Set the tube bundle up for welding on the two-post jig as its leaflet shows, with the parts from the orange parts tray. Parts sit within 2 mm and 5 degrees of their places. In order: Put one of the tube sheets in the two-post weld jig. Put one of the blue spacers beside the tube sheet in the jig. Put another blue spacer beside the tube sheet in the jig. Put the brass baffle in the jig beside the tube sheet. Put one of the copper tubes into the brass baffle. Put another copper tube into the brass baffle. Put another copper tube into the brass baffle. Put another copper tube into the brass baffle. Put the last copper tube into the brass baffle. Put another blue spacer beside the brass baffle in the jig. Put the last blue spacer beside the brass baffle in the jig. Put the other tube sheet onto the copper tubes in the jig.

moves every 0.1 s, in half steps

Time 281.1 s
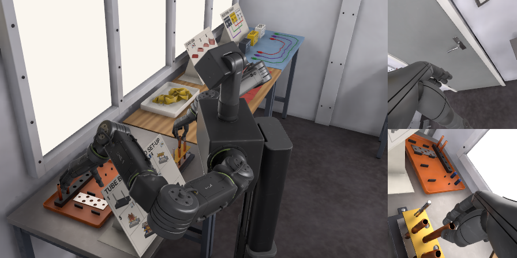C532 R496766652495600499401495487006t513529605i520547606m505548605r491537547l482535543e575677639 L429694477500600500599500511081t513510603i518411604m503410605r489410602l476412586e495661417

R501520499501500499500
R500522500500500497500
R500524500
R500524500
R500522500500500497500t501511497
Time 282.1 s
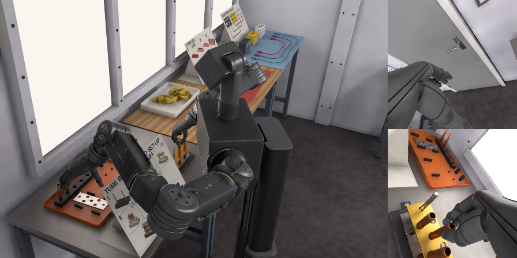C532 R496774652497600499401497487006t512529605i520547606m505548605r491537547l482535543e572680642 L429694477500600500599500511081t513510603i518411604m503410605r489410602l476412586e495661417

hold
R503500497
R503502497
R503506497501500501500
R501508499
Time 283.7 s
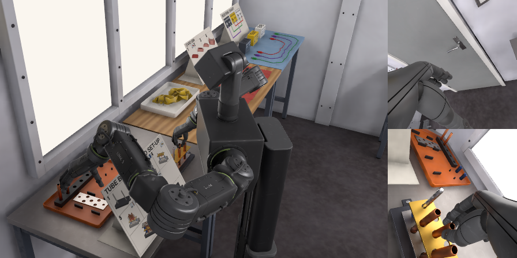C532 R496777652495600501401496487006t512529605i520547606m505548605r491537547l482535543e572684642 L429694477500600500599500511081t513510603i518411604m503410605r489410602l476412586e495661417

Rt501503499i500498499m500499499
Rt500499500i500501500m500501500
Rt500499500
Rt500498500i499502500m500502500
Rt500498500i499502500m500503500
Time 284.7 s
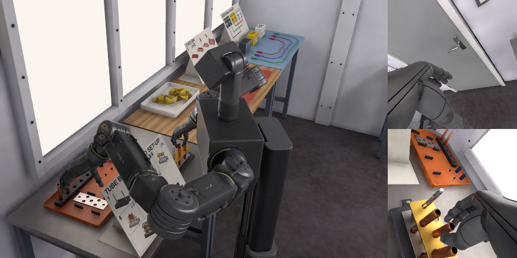C532 R496777652495600501401496487017t512524605i520553606m505553606r491536549l482534544e572684642 L429694477500600500599500511081t513510603i518411604m503410605r489410602l476412586e495661417

Rr500499503l501499505
Rr500500502
Rr500500502l501500503
hold
Rl500500502
hold
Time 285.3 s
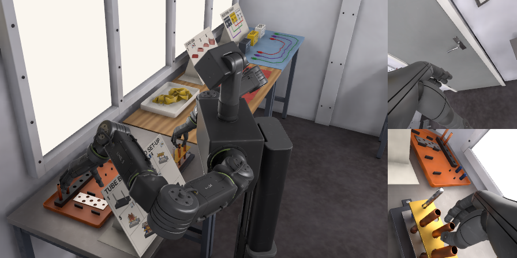C532 R496777652495600501401496487015t512526605i520552605m505553606r491535555l482533549e572684642 L429694477500600500599500511081t513510603i518411604m503410605r489410602l476412586e495661417

R501486499r500499501
R501466499
R487444504497498503500i500501500e500466497
R463430513497494506500 Le500496500
R431434524495488510500t500499500m500501500
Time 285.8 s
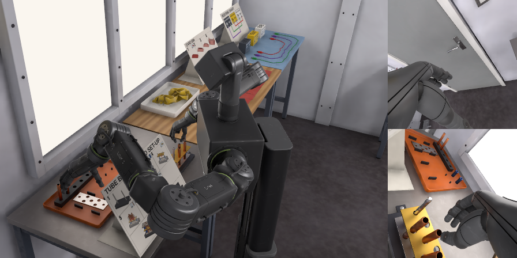C532 R493769653494600499401494486015t512526605i520553605m505553606r491534556l482533550e572679641 L429694477500600500599500511081t513510603i518411604m503410605r489410602l476412586e495661417

R400452531494482514500
R378472531494474511500i500501500
R364478519498466504500
R358478502503462494500t501499500
R358476483507460490500
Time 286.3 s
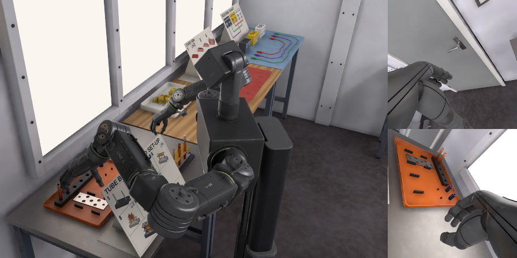C532 R468763658492600496406491466017t512524605i520554605m505554606r491534556l482533550e557685651 L429694477500600500599500511081t513510603i518411604m503410605r489410602l476412586e495660417

R362476468509460489500i500501500m500501500
R365478454509460489500
R373486441507466490500t500499500
R379494430
R385504419i500501500m500501500
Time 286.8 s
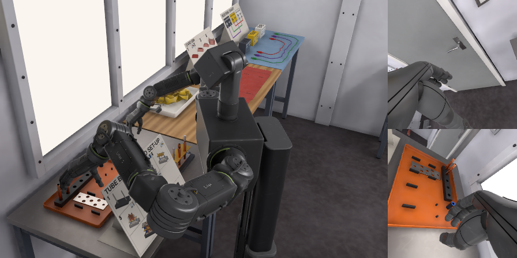C532 R442760648500600499416499445019t513523605i520555605m505555606r491534556l482533550e529684659 L429694477500600500599500511081t513510603i518411604m503410605r489410602l476412586e495660417

R392510409503500500500
R395514401
R400516397
R401516395t500499500i500501500m500501500
R404514396
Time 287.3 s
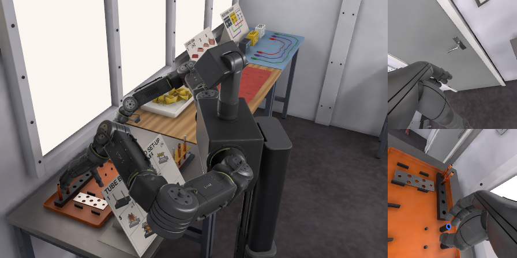C532 R420764629501600500416500445021t513523605i520556605m505556606r491534556l482533550e507687657 L429694477500600500599500511081t513510603i518411604m503410605r489410602l476412586e495660417

R407512393
R408510391
R411510389501498501500t500499500i500501500e388514446
R412512387
R411514389m500501500
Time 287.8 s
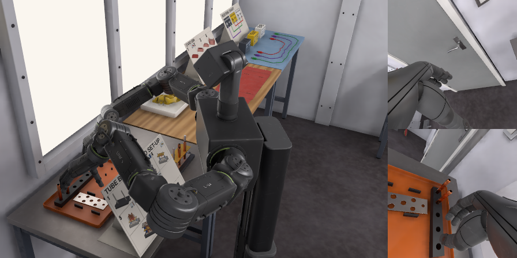C532 R402766607501600500417501445023t513522605i520557605m505557606r491534556l482533550e485691648 L429694477500600500599500511081t513510603i518411604m503410605r489410602l476412586e495660416

R410516393500498503500
R405522400500498503500t500499500e396526408
R399530411
R407534428500498503500t500499500i500501500m500501500
R428530450
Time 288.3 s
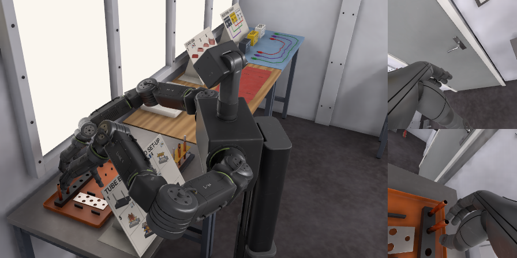C532 R382772589501600500418500443025t512521605i520558605m505558606r491534556l482533550e465697631 L429694477500600500599500511081t513510603i518411604m503410605r489410602l476412586e495660416

R456522471
R478512488
hold
hold
hold
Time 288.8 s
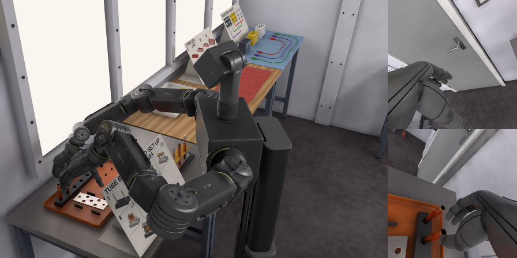C532 R378774586500600500418499443025t512521605i520559605m505559606r491534556l482533550e461701623 L429694477500600500599500511081t513510603i518411604m503410605r489410602l476412586e495660416

R503498500
hold
hold
R504502502
R503510503i500499500m500499500
R504520504
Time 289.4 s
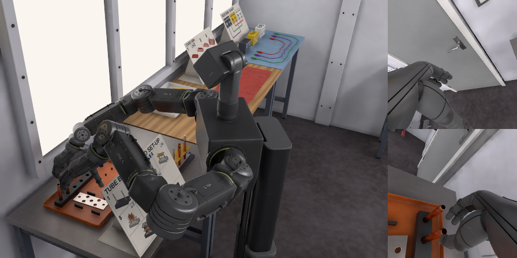C532 R378775587500600500418499443025t512521605i520558605m505558606r491534556l482533550e461701623 L429694477500600501599500511081t513510603i518411604m503410605r489410602l476412586e495660416

R504528504t500501500
R504526504i500499500
R503518503
R503510500
hold
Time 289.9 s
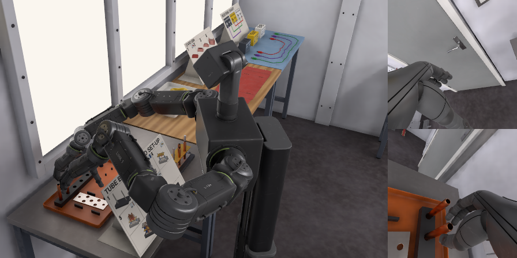C532 R378780587500600500418500443023t513522605i520557605m505558606r491534556l482533550e461704622 L429694477500600501599500511081t513510603i518411604m503410605r489410602l476412586e495660416

hold
R503498500
hold
hold
hold
hold
R506496500
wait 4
Rt500506500i500495500m500494500
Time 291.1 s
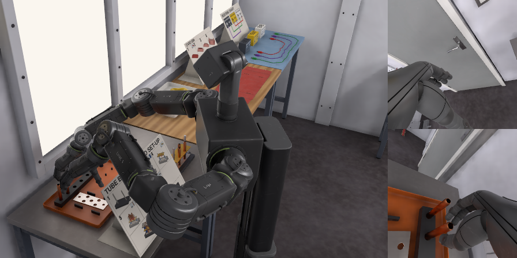C532 R378779588500600500418499443023t513522605i520557605m505558606r491534556l482533550e461704622 L429694477500600501599500511081t513510603i518411604m503410605r489410602l476412586e495660416

hold
Rt500506500i500495500m500494500
Rt500506500i500495500m500494500
Rt500506500i500495500m500494500
Rt500506500i500495500m500494500
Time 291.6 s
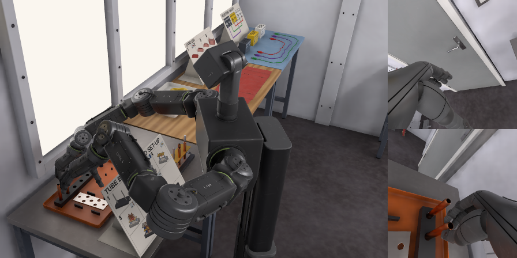C532 R378779588500600500418499443008t513529605i521550606m505549606r491534556l482533550e461704622 L429694477500600501599500511081t513510603i518411604m503410605r489410602l476412586e495660416

Rt500504498i499498499m500498498
Rt501509496i499497498m500497497r500500498l500500498
Rt501512495i498496498m500496497
Rt501511496r500500497l501500498
Rl501500498
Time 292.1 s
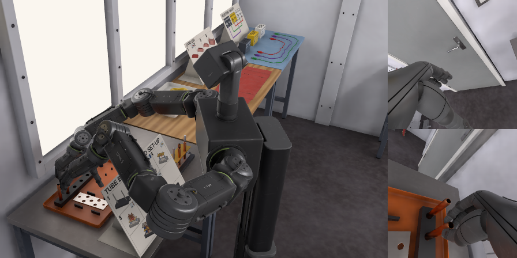C532 R378780588500600500418499443006t513531604i520550605m505549605r491534554l482533549e461704622 L429694477500600501599500511081t513510603i518411604m503410605r489410602l476412586e495660416

Rt500509497i499494498m500495498r500500498
R503496500
R503486500r500500498l500500498
R503476500
R503468500
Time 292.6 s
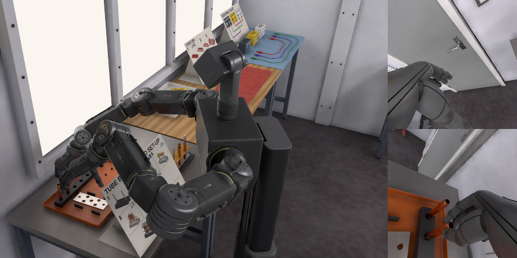C532 R378778588499600500418499443006t513530604i520550605m505549605r491534551l482533546e461704623 L429694477500600501599500511081t513510603i518411604m503410605r489410602l476412586e495660416

R503464500r500501498l500501498
R504464499
R507464499e497474508
R521466496501502499500r500501498l500501499
R540466498
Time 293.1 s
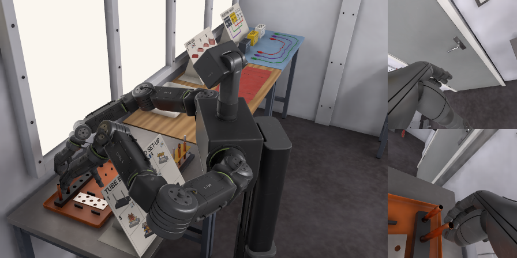C532 R379772587499600500418499443006t513530604i520550605m505549605r492535549l482534544e462699626 L429694477500600501599500511081t513510603i518411604m503410605r489410602l476412586e495660416

R571464505500506500500
R594460515499506499500
R605464538499506499500
R603468559499506499500
R595478580
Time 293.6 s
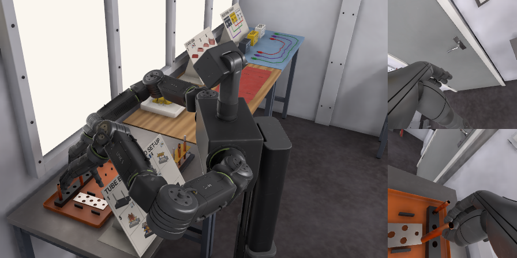C532 R393765591499600500416500446006t513530604i520550605m505549605r492535548l482535544e473690640 L429694477500600501599500511081t513510603i518411604m503410605r489410602l476412586e495660416

R588484593499504499500
R584488600500504497500
R582488601500504497500
R582488601501504499500
R582490601500504500500
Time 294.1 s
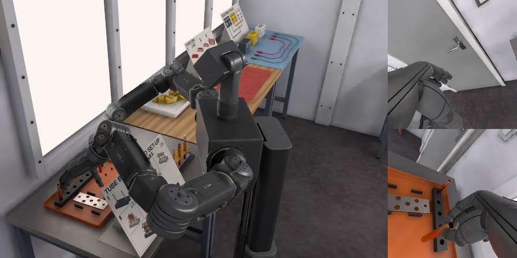C532 R411762611500600500414500449006t513530604i520550605m505549605r492535548l482535544e493688653 L429694477500600501599500511081t513510603i518411604m503410605r489410602l476412586e495660416

R585490598
R588490596
R589488592
R592488589501498499500e603498516
R594488587
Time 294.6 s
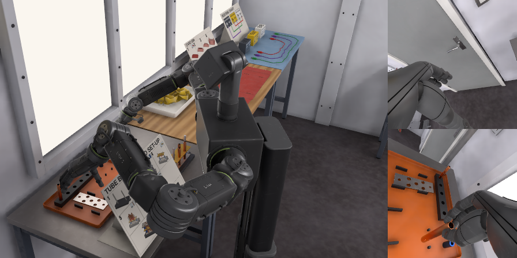C532 R428760630499600500413499451006t513530604i520550605m505549605r492535548l482535544e514686658 L429694477500600501599500511081t513510603i518411604m503410605r489410602l476412586e495660416

R597490585
R600488582499498499500e603502499 Le497502500
R604490578499496499500
R610494569
R613498561500496500500
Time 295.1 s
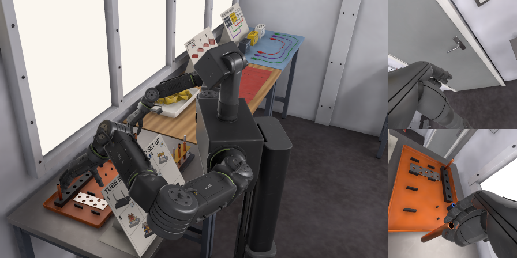C532 R447759647500600500414499449006t513530604i520550605m505549605r492535548l482535544e535687658 L429694477500600500599500511081t513510603i518411604m503410605r489410602l476412586e495661417

R619500547500494500500
R624502534500490500500e603508469
R625504516501488499500
R627506501500488500500
R625510481499494501500
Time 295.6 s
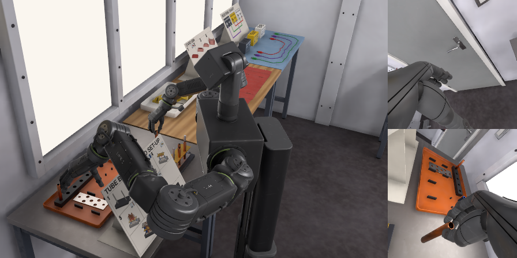C532 R471759653499600500417499444006t513530604i520550605m505549605r492535548l482535544e556688652 L429694477500600500599500511081t513510603i518411604m503410605r489410602l476412586e495661417

R621514468496502504500
R597514466496506504500
R569512471496506504500
R539506483
hold
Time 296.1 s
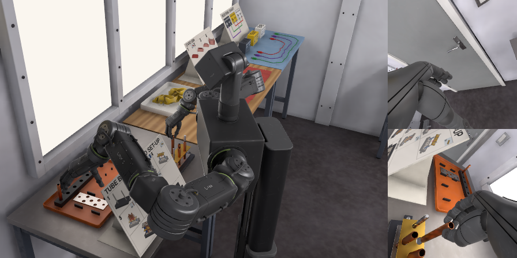C532 R489762648496600498416495446006t513530604i520550605m505549605r492535548l482535544e572688642 L429694477500600501599500511081t513510603i518411604m503410605r489410602l476412586e495661417

hold
hold
hold
hold
R504500499e496488504
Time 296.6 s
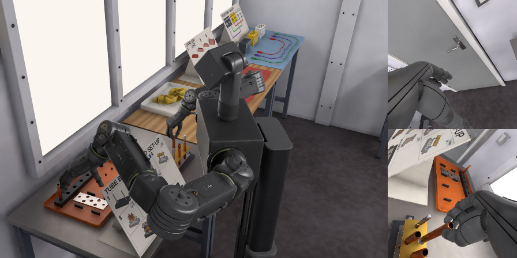C532 R489762648496600497416495446006t513530604i520550605m505549605r492535548l482535544e572688642 L429694477500600500599500511081t513510603i518411604m503410605r489410602l476412586e495661417

R504504499
R504506499e491482508
R503506500 Le501494501
R503506500
R503506500500502500500
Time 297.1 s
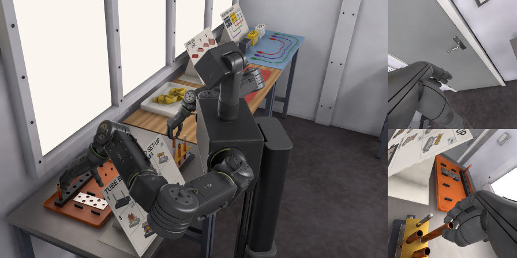C532 R490764648496600497416495446006t513530604i520550605m505549605r492535548l482535544e571685643 L429694477500600500599500511081t513510603i518411604m503410605r489410602l476412586e495660417

R503510500
R503510500
R501512499t501508498r500501499l500500499
R501512499
R501516499
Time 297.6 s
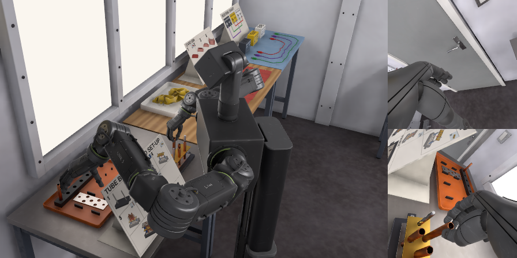C532 R490766648496600497416495447006t513530605i520550605m505549605r492536547l481535543e570686643 L429694477500600500599500511081t513510603i518411604m503410605r489410602l476412586e495660417

R503520497
R503522497501500501500
R501524499
R501524499
R501524499
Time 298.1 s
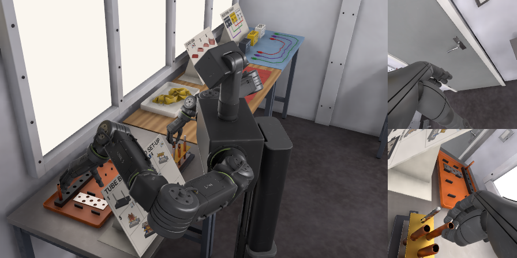C532 R490771648496600498416495446006t513530605i520550605m505548605r492536547l481535543e569689644 L429694477500600500599500511081t513510603i518411604m503410605r489410602l476412586e495660417

R503518497
R503512497
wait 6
R501500499
hold
hold
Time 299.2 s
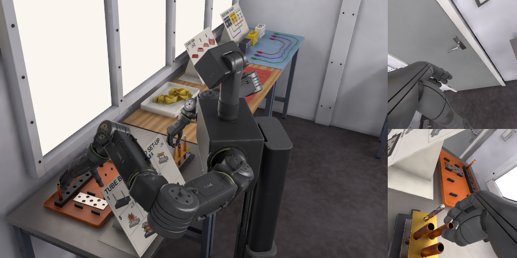C532 R490774648496600498416495446006t513530605i520550605m505548605r492536547l481535543e569691644 L429694477500600500599500511081t513510603i518411604m503410605r489410602l476412586e495660417

hold
R501500499
R501502499
R500504500
R500506500500500497500
R499508499
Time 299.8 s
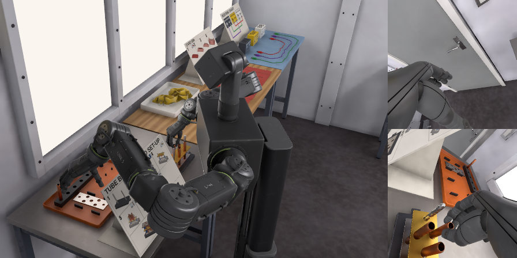C532 R490775648496600498416496447006t513530605i520550605m505548605r492536547l481535543e568691644 L429694477500600500599500511081t513510603i518411604m503410605r489410602l476412586e495660417

R499510499
R501508499
R501506499499500499500
hold
hold
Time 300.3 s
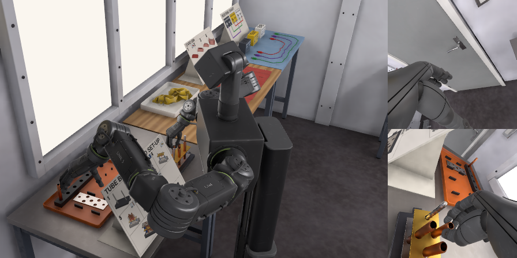C532 R489776648498600497416497447006t513530605i520550605m505548605r492536547l481535543e567692645 L429694477500600500599500511081t513510603i518411604m503410605r489410602l476412586e495660417

hold
Rt500507498i500497499m500497499
Rt500502500i500499500m500499500
Rt500499500i500501500m500501500
Rt500499500i499501500m500501500
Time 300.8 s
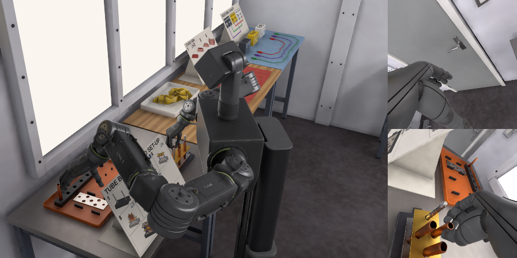C532 R489776648498600497416497447009t513529605i520551605m505550606r492536547l481535543e567692645 L429694477500600500599500511081t513510603i518411604m503410605r489410602l476412586e495660417

Rt500498500i500502500m500502500
Rt500498500i500503500m500503500
hold
Rt500498500i500501500r500499501l500500501
Ri500499500
Rr500498505l500499503
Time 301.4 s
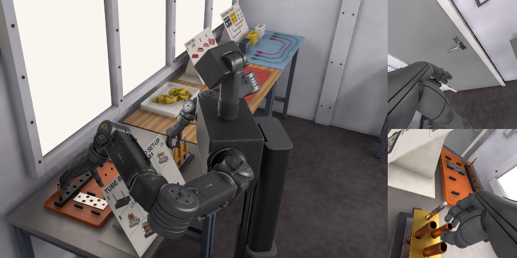C532 R489776648498600497416497447014t512526605i520553605m505553606r492535547l481535543e567692645 L429694477500600500599500511081t513510603i518411604m503410605r489410602l476412586e495660417

Rr500499504l501498504
Rl501499505
Rr500500502l500500503
Rt500500499l500500502
Rr500500502
Rl500500501
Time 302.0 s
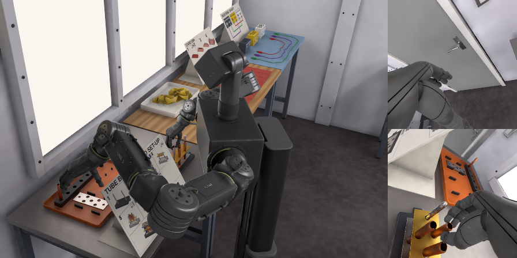C532 R489776648498600497416497447014t512526604i520552605m505553606r492534553l482533549e567692645 L429694477500600500599500511081t513510603i518411604m503410605r489410602l476412586e495660417

Rr500500502
R501486499i500501500l501500501
R501466499r500500502
R487444504501500499500m500501499
R461428512501502499500
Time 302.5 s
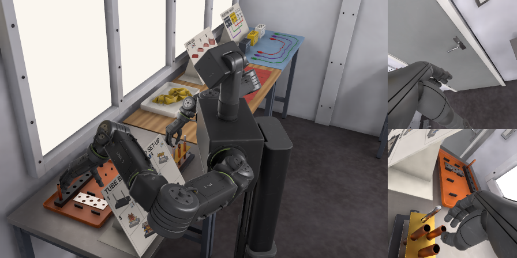C532 R488771648498600498416497447015t512526604i520553605m505553605r492534555l482533550e567689645 L429694477500600500599500511081t513510603i518411604m503410605r489410602l476412586e495660417

R426432521503504497500
R393450524503504497500t500499500
R372470522503504497500i500501500
R362482512504502499500
R359486496503498500500t500499500m500501500
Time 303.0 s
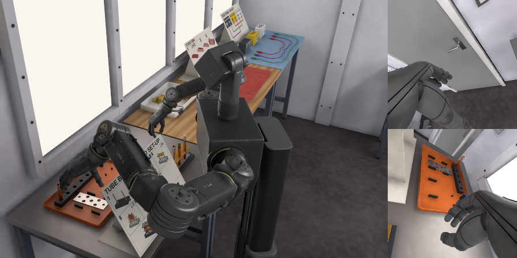C532 R469763652500600499414500448016t512525604i520554605m505554605r492534555l483533550e552685654 L429694477500600500599500511081t513510603i518411604m503410605r489410602l476412586e495660417

R359488479
R361490464501496501500i500501500
R368494448
R373498433t500499500m500501500
R379502422
